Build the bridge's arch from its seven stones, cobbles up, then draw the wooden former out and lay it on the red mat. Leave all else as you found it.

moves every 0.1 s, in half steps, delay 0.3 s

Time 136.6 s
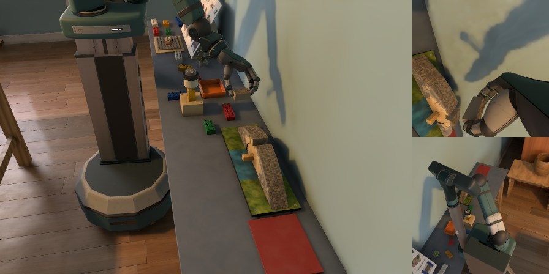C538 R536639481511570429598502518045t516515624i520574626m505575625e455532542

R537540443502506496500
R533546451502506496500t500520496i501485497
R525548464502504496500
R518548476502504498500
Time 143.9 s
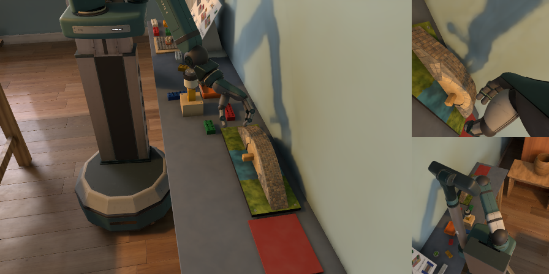C538 R529654463503578437600492495046t515516625i521577625m504577625e456546531

R490504490522524484500t500509499i500496500m500498500
R492504490522524484500t500501500i500502500m500501500
R492504492522524484500m500501500
R492502492522524484500
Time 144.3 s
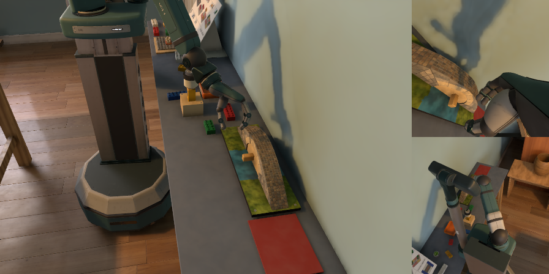C538 R528656462503587450596483476042t515517624i521574625m504575625e455546530

R492502490522524484500
R492502490522524482500
R492504490522524482500
R492502490522524484500
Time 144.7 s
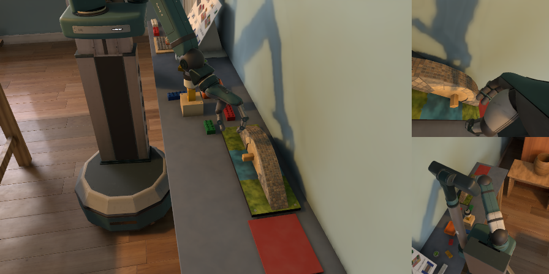C538 R526657461507593464587477457042t515519624i521575625m504576625e454547528

R494502488522524484500
R494502488522524482500
R494502488522526482500
R494500486520526482500
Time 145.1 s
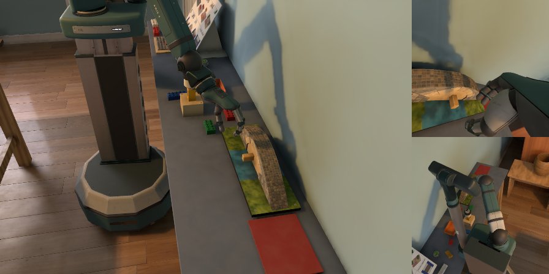C538 R525658459513596477575475439042t515518624i521576625m504576625e453547527

R494502486520524484500
R496502486520524484500
R496504486520524484500
R496504486520526482500
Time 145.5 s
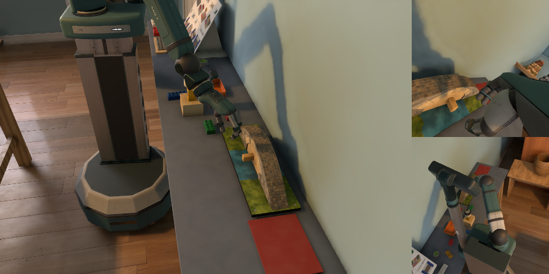C538 R524658457523597489559477423042t515518624i521576625m504576625e452548525

R496506486520526482500
R500508486520526482500
R504512484520524482500
R508518484520524482500
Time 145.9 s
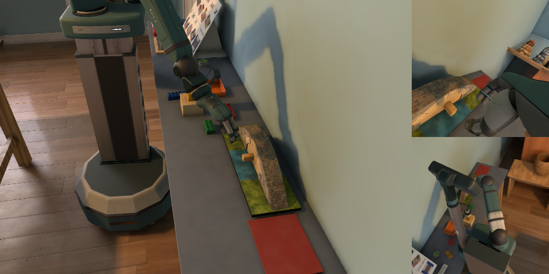C538 R524659455533594498542483411042t515518624i521576625m504576625e451550524

R516530488520522484500
R528540491518518486500
R534548497512512490500
R532548501506506492500
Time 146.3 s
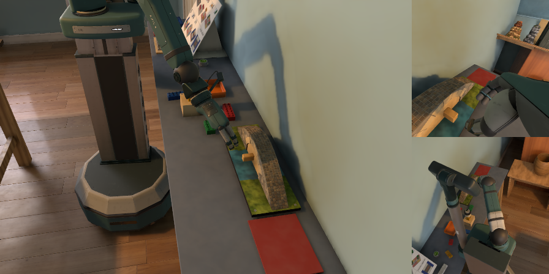C538 R526662452545589504524492403042t515518624i521576625m504576625e451554522

R528542503502502496500
R524536504502500498500
R522532504500498498500
R518528506
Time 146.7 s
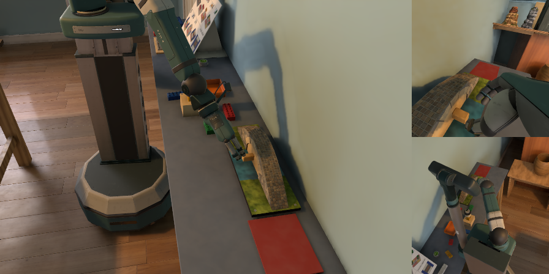C538 R533671452551585508516499401042t515518624i521576625m504576625e454565521

R514524506
R508520504
R506512502500500500500
R504508500
